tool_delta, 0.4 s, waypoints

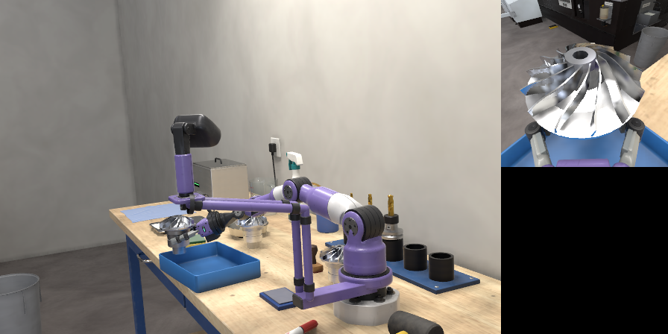R -241 425 1639, -92 35 21, 22 0 98, 63. Camera 525, -1 14 99, 100 7 0

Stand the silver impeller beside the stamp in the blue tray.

R475503509500500500490
